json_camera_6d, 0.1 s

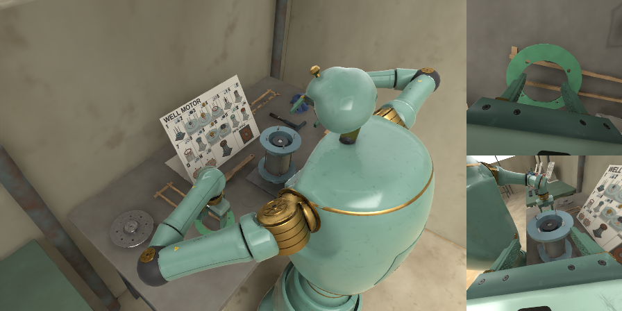R 263 -142 1126, -68 69 -25, -70 -50 52, 100. L -66 221 1061, 1 71 71, -78 -44 45, 70. Base. Camera 952, -1 -71 -70
{"right": {"position": [0.263, -0.142, 1.126], "rotation": [-0.236, -0.523, -0.819, -0.695, -0.498, 0.518], "gripper": 0.100}, "left": {"position": [-0.066, 0.221, 1.061], "rotation": [-0.627, 0.553, -0.549, -0.779, -0.439, 0.447], "gripper": 0.070}, "base": [0.000, 0.000, 0.000]}

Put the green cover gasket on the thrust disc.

{"right": {"position": [0.263, -0.142, 1.126], "rotation": [-0.237, -0.523, -0.819, -0.695, -0.498, 0.519], "gripper": 0.100}, "left": {"position": [-0.066, 0.220, 1.060], "rotation": [-0.626, 0.553, -0.550, -0.780, -0.437, 0.448], "gripper": 0.072}, "base": [0.000, 0.000, 0.000]}
